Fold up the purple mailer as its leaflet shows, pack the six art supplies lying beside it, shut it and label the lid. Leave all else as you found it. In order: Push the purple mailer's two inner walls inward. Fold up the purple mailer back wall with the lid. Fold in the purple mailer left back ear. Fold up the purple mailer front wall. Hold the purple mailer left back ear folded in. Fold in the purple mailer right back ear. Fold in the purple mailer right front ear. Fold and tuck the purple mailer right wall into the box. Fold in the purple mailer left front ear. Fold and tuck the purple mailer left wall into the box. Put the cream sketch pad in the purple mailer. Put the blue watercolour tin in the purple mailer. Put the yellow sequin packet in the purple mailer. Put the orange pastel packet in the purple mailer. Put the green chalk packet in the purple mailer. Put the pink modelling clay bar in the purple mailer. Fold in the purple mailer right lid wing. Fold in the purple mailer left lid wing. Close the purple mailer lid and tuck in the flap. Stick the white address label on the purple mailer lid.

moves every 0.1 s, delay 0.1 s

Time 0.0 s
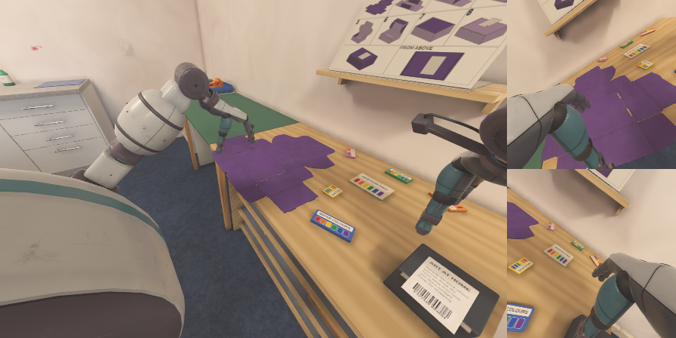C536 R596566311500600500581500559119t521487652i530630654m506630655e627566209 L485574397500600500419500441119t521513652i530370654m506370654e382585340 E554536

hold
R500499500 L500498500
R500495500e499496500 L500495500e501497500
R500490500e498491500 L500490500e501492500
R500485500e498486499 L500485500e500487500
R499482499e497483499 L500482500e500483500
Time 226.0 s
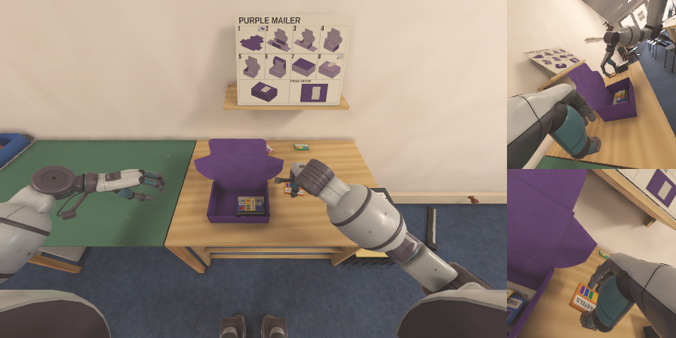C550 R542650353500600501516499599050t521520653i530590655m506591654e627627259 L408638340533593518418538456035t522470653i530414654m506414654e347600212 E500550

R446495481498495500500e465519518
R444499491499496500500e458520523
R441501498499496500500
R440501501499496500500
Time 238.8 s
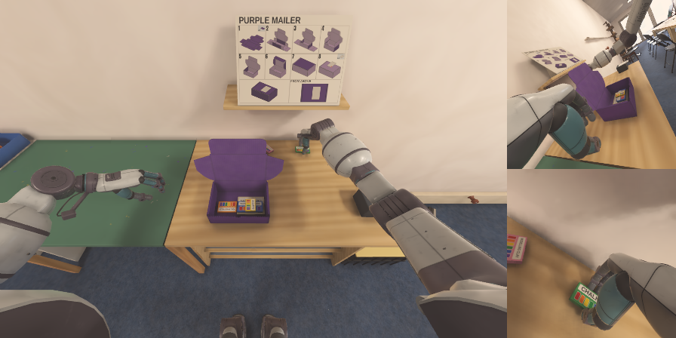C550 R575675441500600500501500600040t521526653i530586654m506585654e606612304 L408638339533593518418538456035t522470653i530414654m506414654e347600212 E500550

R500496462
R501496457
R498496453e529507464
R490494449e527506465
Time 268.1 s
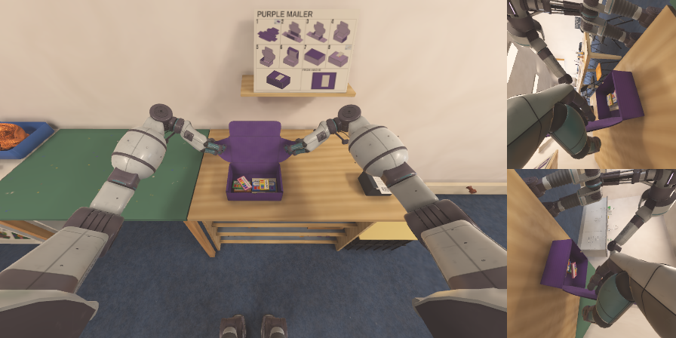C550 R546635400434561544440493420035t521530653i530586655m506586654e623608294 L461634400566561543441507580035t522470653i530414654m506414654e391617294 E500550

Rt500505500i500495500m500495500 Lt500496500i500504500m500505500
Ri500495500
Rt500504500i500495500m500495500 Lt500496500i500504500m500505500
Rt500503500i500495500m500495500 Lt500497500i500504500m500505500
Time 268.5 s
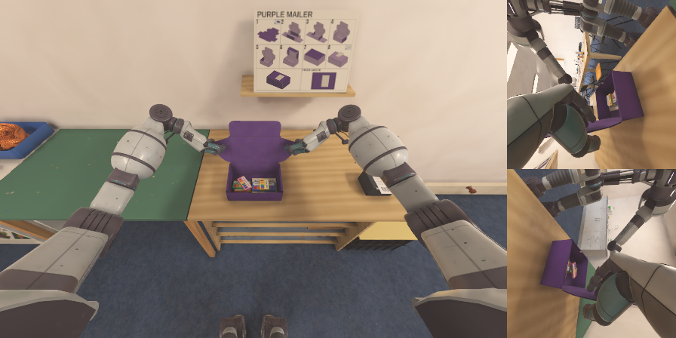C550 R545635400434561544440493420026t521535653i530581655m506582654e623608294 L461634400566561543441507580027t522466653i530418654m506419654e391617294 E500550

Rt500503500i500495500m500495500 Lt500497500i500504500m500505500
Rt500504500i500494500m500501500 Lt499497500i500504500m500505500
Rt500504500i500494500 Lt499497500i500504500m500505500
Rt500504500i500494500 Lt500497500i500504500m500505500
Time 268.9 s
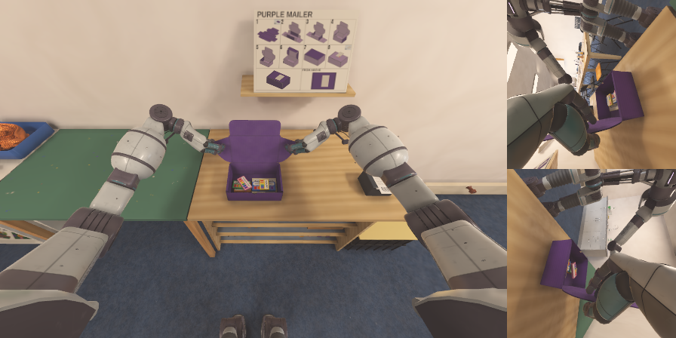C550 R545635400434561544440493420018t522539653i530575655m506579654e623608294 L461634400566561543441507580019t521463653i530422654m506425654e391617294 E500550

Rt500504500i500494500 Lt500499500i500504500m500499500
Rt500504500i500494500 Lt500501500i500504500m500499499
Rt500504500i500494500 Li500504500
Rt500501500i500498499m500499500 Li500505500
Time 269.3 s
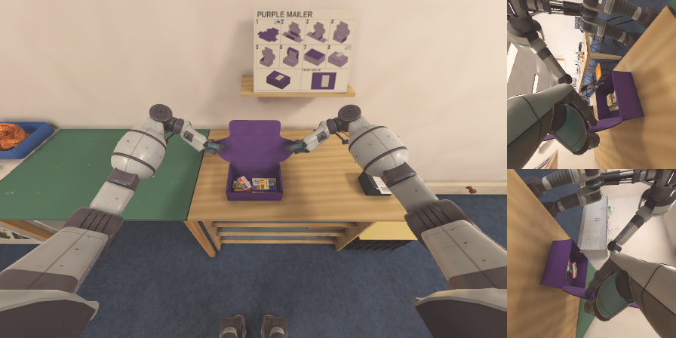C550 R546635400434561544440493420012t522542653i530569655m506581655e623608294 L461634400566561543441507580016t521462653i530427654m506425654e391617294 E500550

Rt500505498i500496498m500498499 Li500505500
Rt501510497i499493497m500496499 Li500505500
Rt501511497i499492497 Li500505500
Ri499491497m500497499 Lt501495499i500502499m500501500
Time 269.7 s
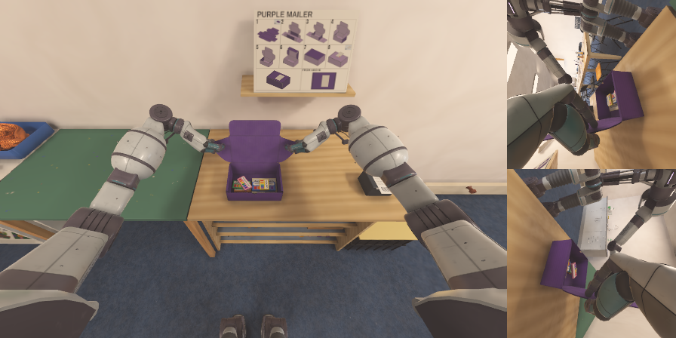C550 R545635400434561544440493420008t522545652i530568655m506579654e623608294 L461634400566561543441507580014t521463653i530433655m506425654e391617294 E500550

Lt500498500i500501500m500500501
Ri500490496m500498499 Lt500495500i500501500m500504500
Lt500499500m500500499
Lt501495499i500503499m500501499
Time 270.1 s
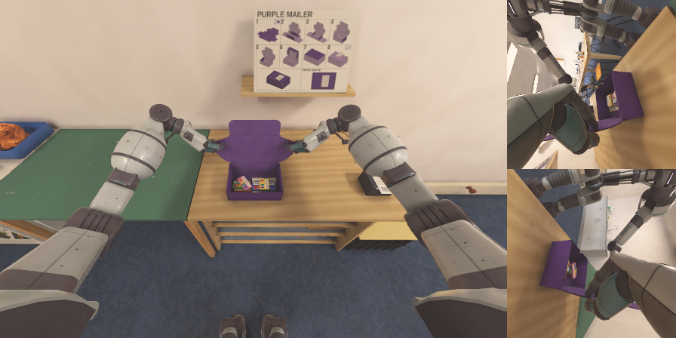C550 R545635400434561544441493420006t522546652i530567655m506577653e623608294 L461634400566561543441507580010t521461653i530435655m506425655e391617294 E500550

Lt501491497i499506497m500502498
Lt501490497i499506497
Lt501490497i499507497m500504499
Lt501492498i500508497
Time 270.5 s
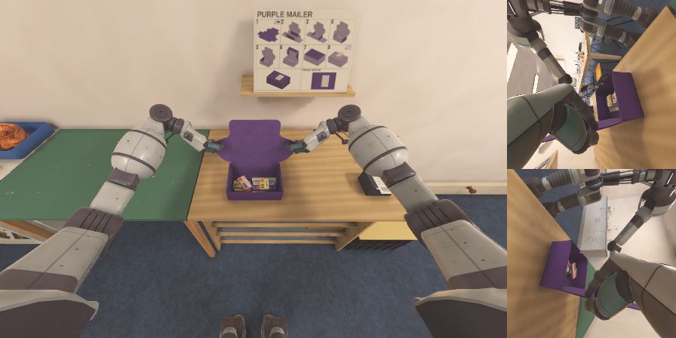C550 R545635400434561544441493420005t522546652i530567654m506576653e623608294 L461634400566561543441507581006t522457652i529435654m506426653e391617294 E500550

hold
R500500499501501500500 L500500499501498500500
R499500493502507499500 L502500493502492501500
R497499485503514498500 L503500485503486501500
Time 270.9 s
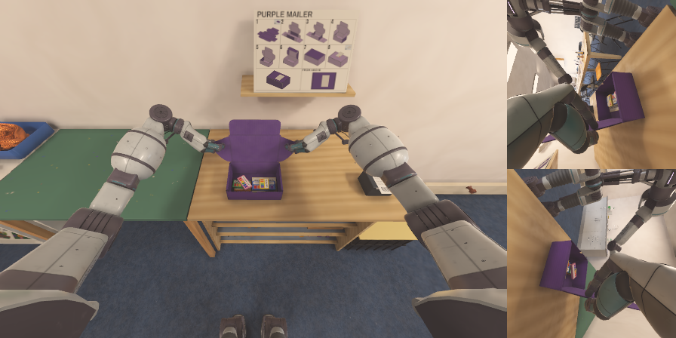C550 R545635400434561545440493420005t522546653i530567654m506576653e623608294 L461634400566561545440506580005t522457652i530436654m506427654e391617293 E500550

R495499479504518499500 L505500480504482501500
R494500478505519499500 L506501479505481501500
R492501481505520500500e524507457 L508501481505481500500
R490501482505519500500 L509501483505481500500
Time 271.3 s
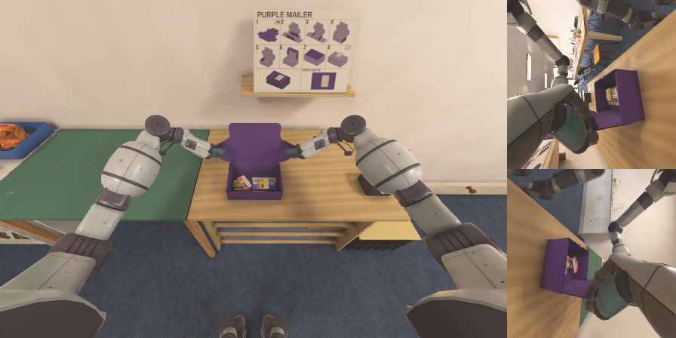C550 R544635393451559564420499440005t522546653i530566654m506576653e634612276 L463634393549559564421500561004t521457652i530437654m506428653e384625275 E500550

R489502483505519501500 L511502484505481499500
R488501483506519501500t501509497i500494498 L512502483505481499500t501492498i500505498
R486502484505519501500 L513502484505481498500
R485503485505518501500 L514502485505481498500
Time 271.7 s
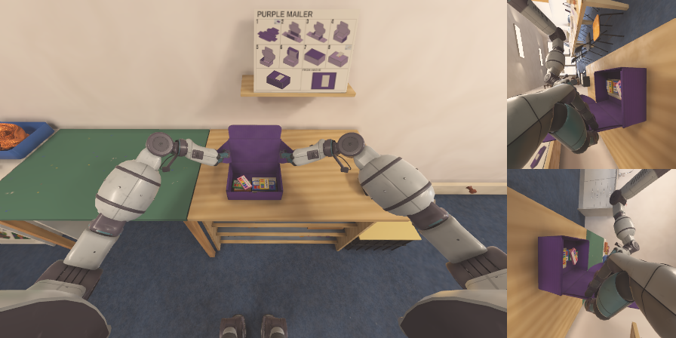C550 R541635387470555578407502463004t522546652i530565654m506576653e639614263 L466635387531554578407498538003t522457652i530438653m506429653e383632260 E500550

R483503487505518502500i499494498m500499500 L516503488505482498500
R483504487505519502500 L517504489505482498500
R482504489505519502500 L517504491504481498500
R481504491505519502500 L517504492504481498500
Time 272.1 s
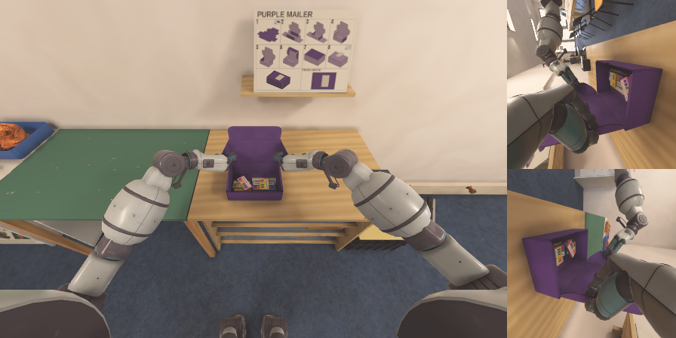C550 R536636384488550586401502485003t521546652i529565654m506575653e637618257 L470636384514549586401499517003t522457652i530438653m506429653e388638251 E500550

R481504494505519503500 L517503494505481498500t501492498
R484505495506518503500i500493498 L516504494506483498500
R491508493509511501500 L510507492508489498500i499505498
R497511489512503500500 L504510489511497500500i499506498m500501500
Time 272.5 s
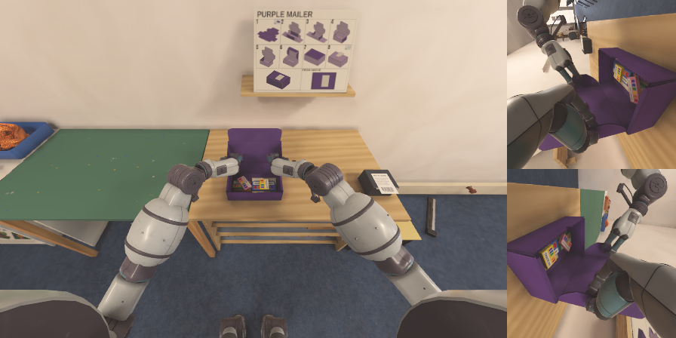C550 R530637381507542591400498509003t521546652i530565654m506575653e615640242 L476637381494542591400502492002t522456652i530437653m506429653e409650236 E500550

R501513488514499499500 L500512488514502501500
R501514488514498499500 L499514488515503501500t501492498
R501515489514497498500 L498515489514503501500e476490477
R502516489514497498500 L498515490514503501500t501491498
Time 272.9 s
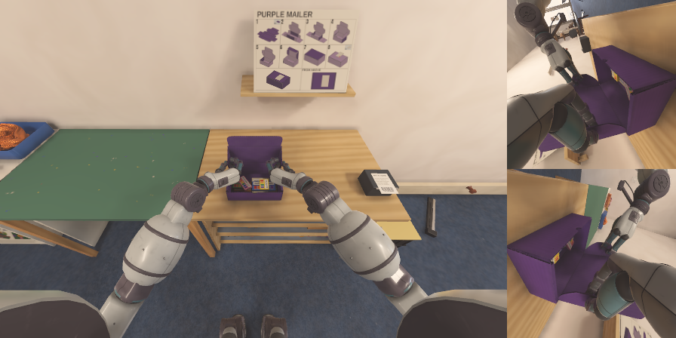C550 R531640377506527596400497507003t521546652i530565654m506575653e617640234 L475640377495526596400503494002t521456652i529438654m506430653e403649228 E500550

R502516491515497498500 L499515492514503501500
R502517491513497498500 L499516493513503502500i500507498m500501500
R501511494509498499500 L498511496509502501500
L499506499504501501500
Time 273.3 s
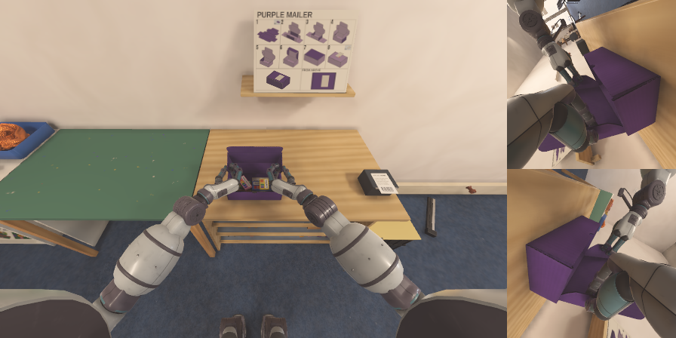C550 R532645374502508600400499503003t521546652i530565655m506575653e621637228 L475645374498508600400501498002t521456653i530438654m506431653e392643224 E500550

hold
R500502500 Lt501490497i500507497m500501500
hold
R498502501500502500500t503517494i499488494m500497499 L501501501500498499500t502481494i499512495m500503499
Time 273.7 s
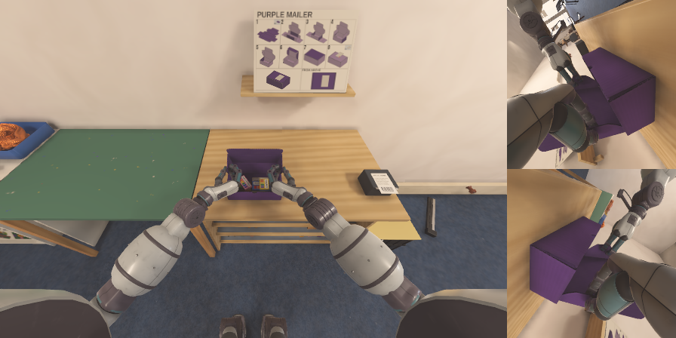C550 R532646374502506600400498502003t521546652i530565655m506575653e622637227 L475645374499506600400501499001t521457653i530438654m506432653e388641224 E500550

R495501502500505502500t504528489i499481491m501493498 L503501502501495497500t503471488i498519491m500506497
R495502501501505503500t505530487i499480490 L504503501501495497500t504469487i498521490m501507497
R498503500503503502500i500479490m500495498 L503503500502498499500t504469487i498523490
R501504500504500499500i499478490 L500504499503500501500
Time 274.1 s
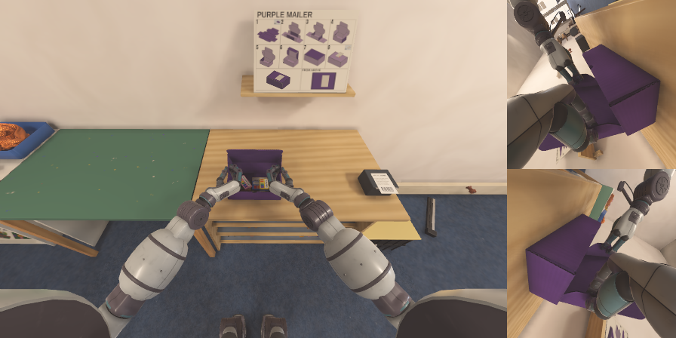C550 R530646374507506600400496507000t522548652i530565654m506569651e615641223 L475645374494506600400505494000t521455652i531438654m506436651e395645221 E500550

R501506499504498498500 L498505499504502502500i498523489
R501504499503498498500t504528488 L499504499504502501500
R500503500 L499502500502501501500
hold
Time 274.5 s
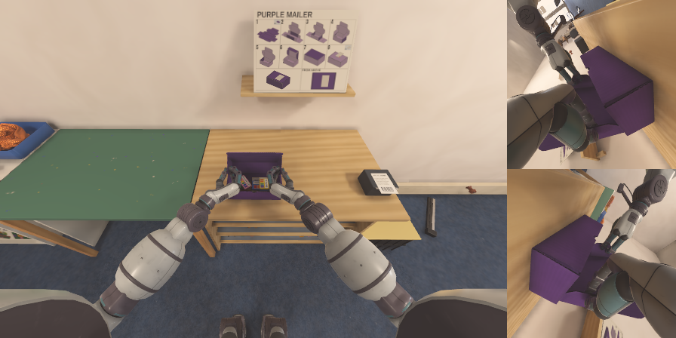C550 R531647373505501600400497505000t523548652i533565655m506568650e616640223 L475647373496501600400504496000t521455653i530439654m507436651e390642223 E500550

hold
Lt503476491i499517492m500502499
Lt501492498i500506498m500501500
Lt500501500i499500500m500499500
Ri496477489 Li499499500
Li499499500m500499500
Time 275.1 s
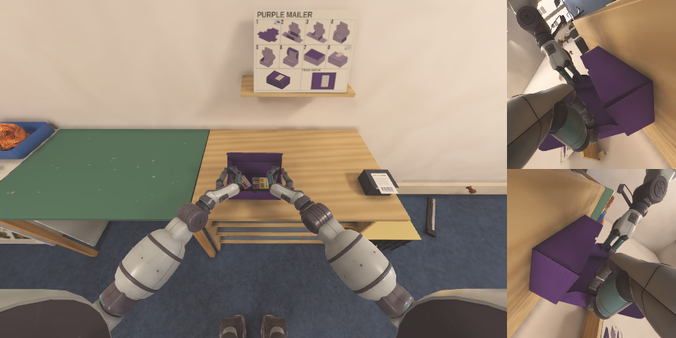C550 R531647373505500600400497505000t523548652i533565655m506568650e617640223 L475647373496501600400503496000t521457653i530438655m507436652e389642223 E500550

Lt500499499i500498500m500498500
L500500501t500501499i500494500m500496500
Lt500504499i500486501m500491501
Lt501508500i500485498m500487503
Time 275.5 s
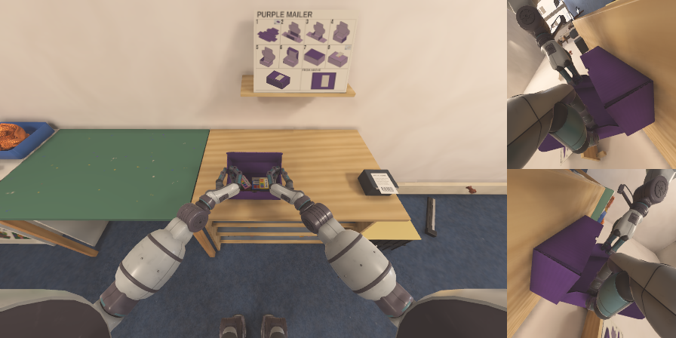C550 R531647373505501600400497505000t521549652i528565655m506568650e617640223 L475647373496501600400503496005t521460653i530437655m507433651e390642223 E500550

Lt501508500i500482500
Lt500504501i500491500m499494502
Lt500499500
Lt500497500m499499500
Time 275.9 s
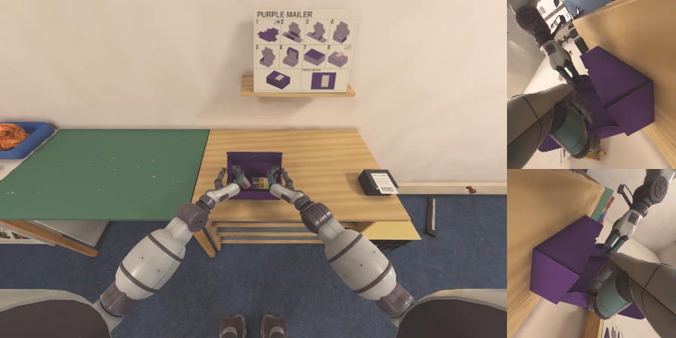C550 R531647373505501600400497505000t521549652i528565655m506568650e617640223 L475647373496501600400503496027t521467653i530419654m506421654e390642223 E500550

Lt500497500m500499500
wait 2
L500500498
L500500488
L501500476
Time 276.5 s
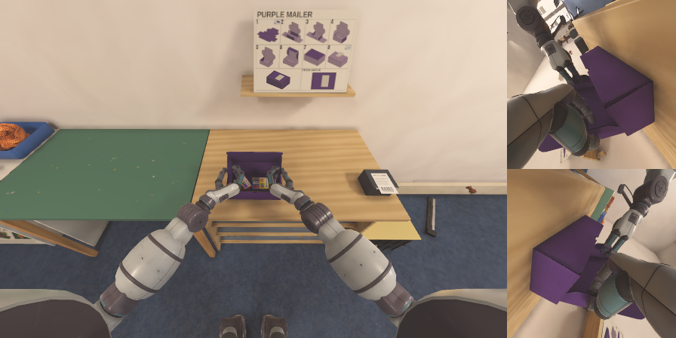C550 R531647373505501600400497505000t521549652i528565655m506568650e617640223 L475647372496501600400503496024t521464653i530420654m506420654e390642221 E500550

L501500469
L501498470499499499500t500503500i500498500m500497500
L497494481494497496500t500506500i500494500m500494500
L493489492488495492500t500509500i500491500m500491500e540516470
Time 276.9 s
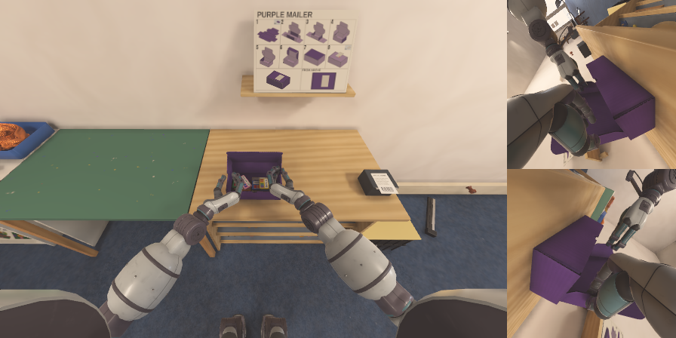C550 R531647373505501600400497505000t521549652i528565655m506568650e617640223 L475646361496502600400504496026t521465653i530419654m506419654e390642212 E500550

L489485499485494490500t500511500i500489500m500489500e551520475
L488485499484493489500t500511500i500489500m500489500
L487485500484493489500t500512500i500489500m500489500
L487485500484493489500t500512500i500489500m500489500
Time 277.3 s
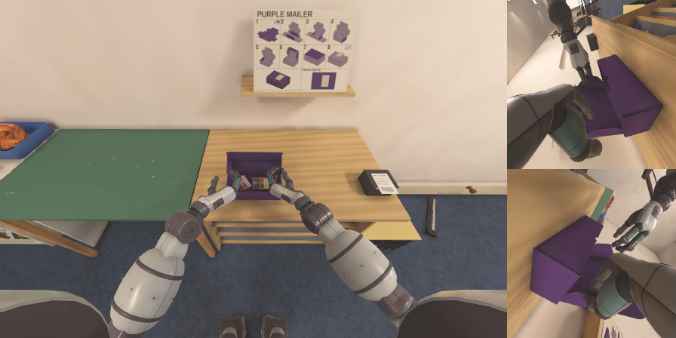C550 R531647373505501600400497505000t521549652i528565655m506568650e617640223 L471641360490524597402516486052t521478653i530406654m506406654e407648202 E500550

Rt505527488m501498499 L487485500484493489500t500510500i500491500m500491500
L487486500483493489500t500506500e526508511
L487486501483493489500e504504519
L486485502483493490500e500504524
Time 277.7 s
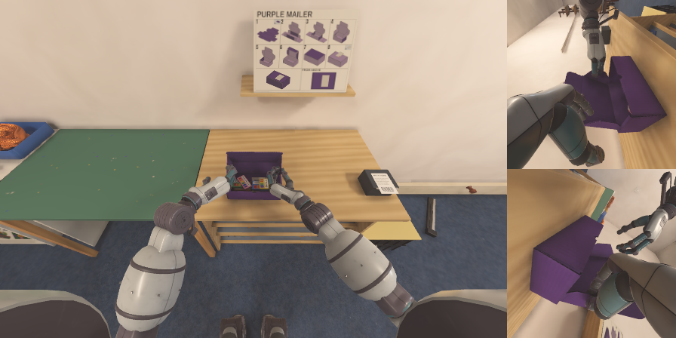C550 R531647373505501600400497505000t521549652i528565655m507568650e616640223 L465637359487546588407525473073t521489653i530395654m506395654e423653203 E500550

L486487502483493490500e502505525
L487486502484493490500e494502528
L487486502484493489500e492501530
L486485502484493489500
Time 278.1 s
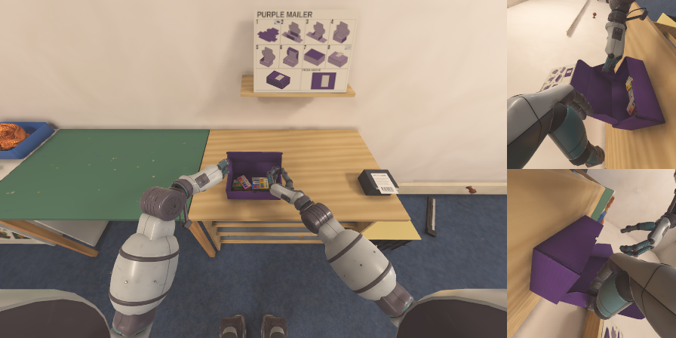C550 R531647373505501600400497505000t521549652i528565655m507568650e616640223 L460632359487566574415530458074t521489653i530395654m506395654e421654213 E500550

L485486502483493489500
L486485502483493490500
L486486502483494490500
L486487502484494490500
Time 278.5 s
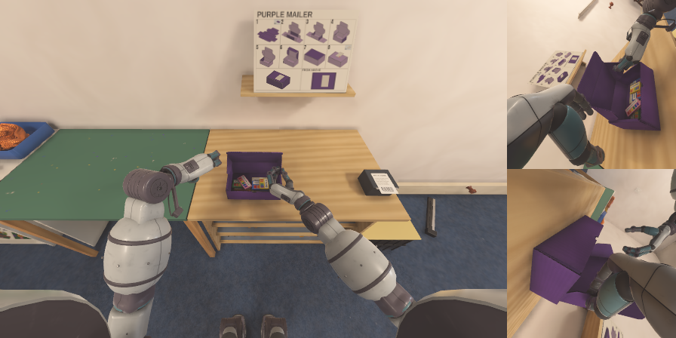C550 R531647373505501600400497505000t521549652i528565655m507568650e617640223 L455627359493583555424531443074t521489653i530395654m506395654e421654226 E500550

L486487501484493489500e503498536
L486487502483493489500e504497537
L489488503483494489500e503495538
L491487505484494490500e499493538
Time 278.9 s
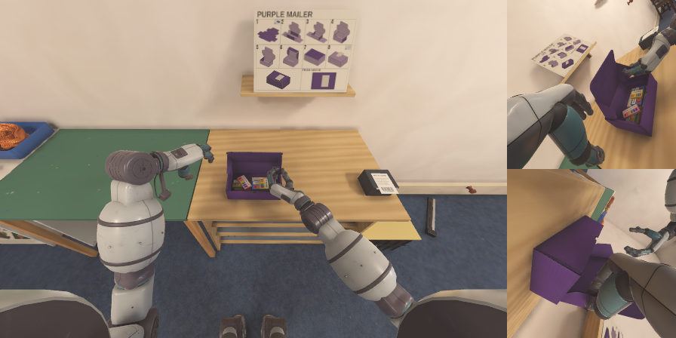C550 R531647373505501600400497505000t521549652i528565655m507568650e617640223 L450622359502594535434528430074t521489653i530395654m506395654e422654239 E500550

L496487507485492491500e492492535
L503484511488489493500e486489534
L518481519492486496500e495489536
L533479526496484499500e499488539
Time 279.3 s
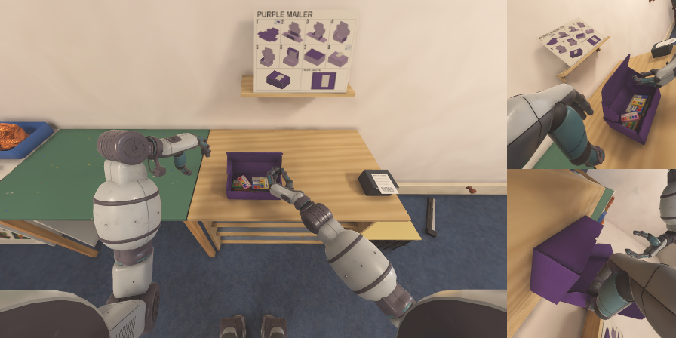C550 R531647373505501600400497505000t521549652i528565655m507568650e617640223 L450617361510598518447521418074t521489653i530395654m506395654e420650253 E500550

L544478530498483500500e512488543
L547479531499483501500e512485545
L547479532499483501500e512482548
L545478534500483501500e505476551
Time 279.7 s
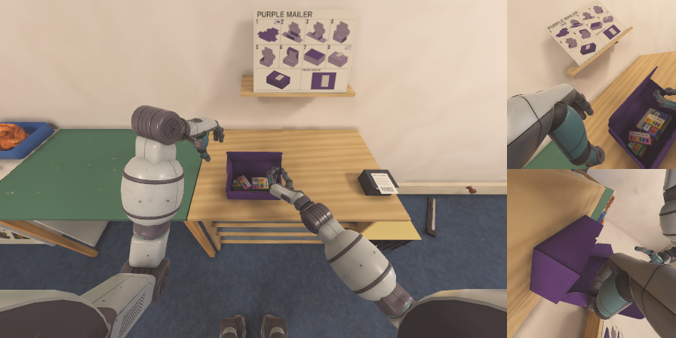C550 R531647373505501600400497505000t521549652i528565655m507568650e616640223 L466608373506599516468517407074t521489653i530395654m506395654e422645271 E500550

L544478533500483500500e505472553
L545479531500484500500e509469552
L549484526500486500500e509468548
L554491520500488500500e508468543
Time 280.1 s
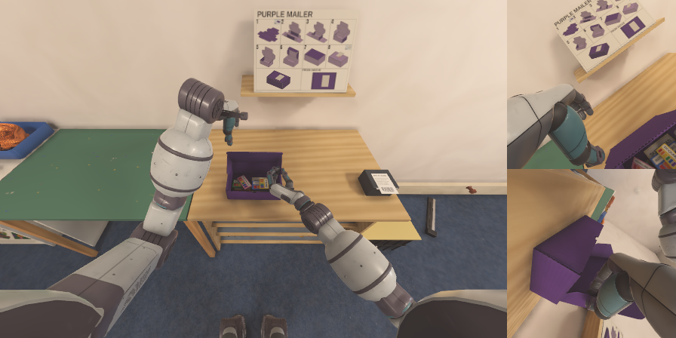C550 R531647373505501600400497505000t521549652i528565655m507568650e616640223 L486599387501599515493515401074t521489653i530395654m506395654e427631297 E500550

L556504507500493500500e504475531
Rt506526489i500476488 L556515495e505485518
L553523487e503490511
L548524486e503492509
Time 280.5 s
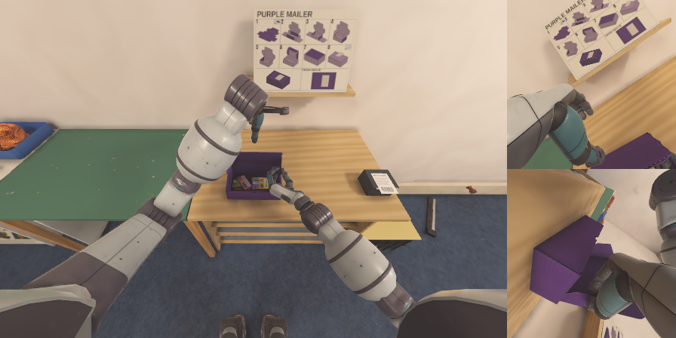C550 R531647373505501600400497505000t522548652i530565654m507568650e616640223 L508603387500599515500515401074t521489653i530395654m506395654e429623307 E500550

L530517491e501495506
L512507496e500498502
hold
L499500500
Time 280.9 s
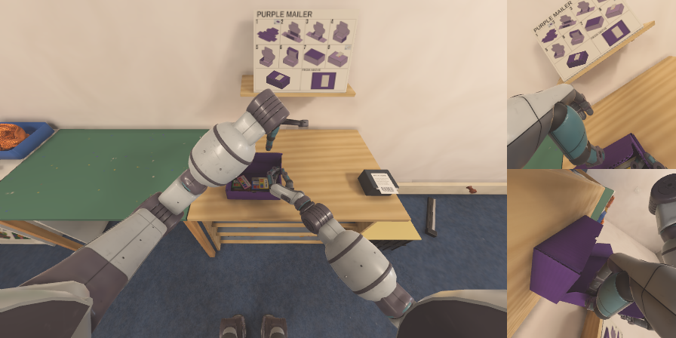C550 R531647373505501600400497505000t522548652i531565654m507568650e616640223 L516607384500599515499515401074t521489653i530395654m506395654e429621308 E500550

hold
L500501500500500500500
hold
L499504495499500500500t500499500i500501500m500501500
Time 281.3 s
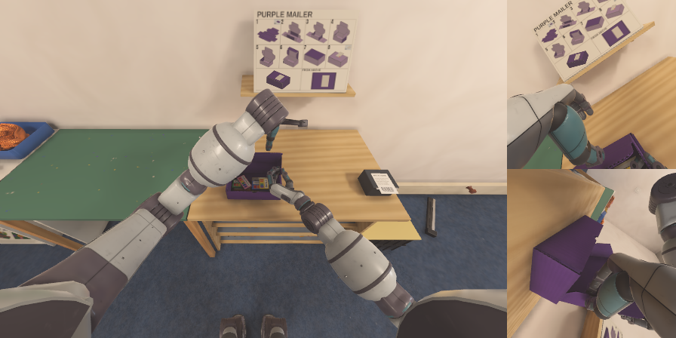C550 R531647373505501600400497505000t522548652i531565654m507568650e617640223 L516608384500599515499515401074t521489653i530395654m506395654e429622308 E500550

R500503501 L497509486498500500500
R500504500 L496514480497500500500
R500504500 L497515482t500499500
L499516486498500500500i500501500m500501500
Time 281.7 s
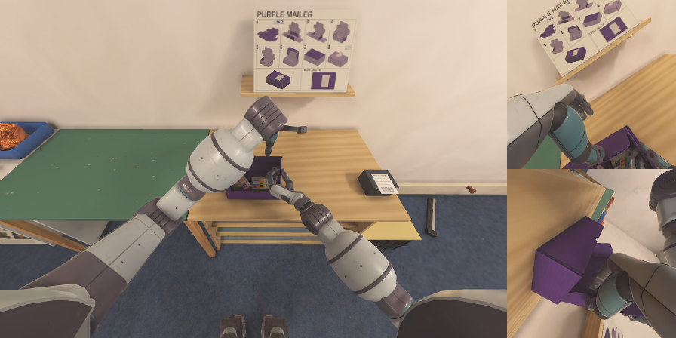C550 R531648372505501600400497505000t523548652i531565654m507568650e617640223 L515611378500599513499513401070t522486653i530396654m506396654e428624305 E500550

L499517489498500500500
L499519491t499500500
R500499501 L500521493498500501500t500501500i500502500m500501500
L500522495498501501500t499500500i500501500
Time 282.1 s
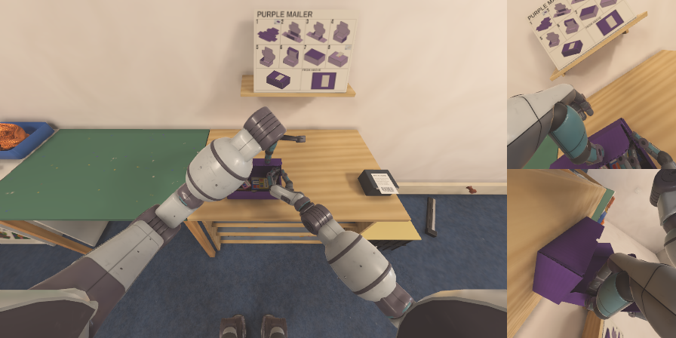C550 R531649373505501600400497505000t523548652i531565655m507568650e617640223 L515617374501599511499511401068t522485653i530397654m506397654e426628301 E500550

L500522498498501500500t500496500i500503500m500502500
L499523500498500500500t500491500i500506500m500503500e493505492
L499522503498500500500t500486499i500509500m500505499
L499521506t500486499i500508500m500505500
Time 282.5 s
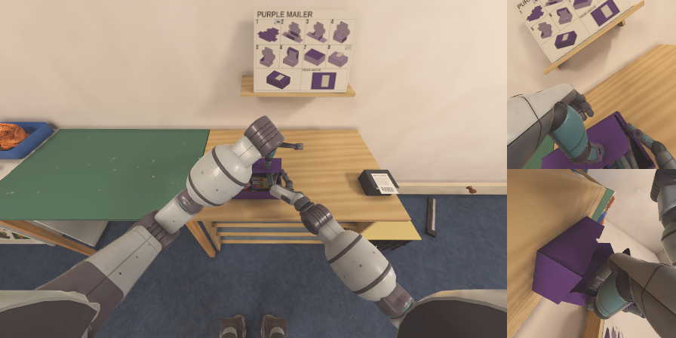C550 R531648373505500600400497505000t523548652i531565654m507568650e617640223 L515626373500600506499506400059t522480653i530403654m506400654e425630297 E500550

L500520508499500500500t499504500i500498500m500501500
L500517508t500501500i500501500m500502500
L500512505502500500500t500501500m500504500
L500509502505500500500t500494500i500505500m500502500
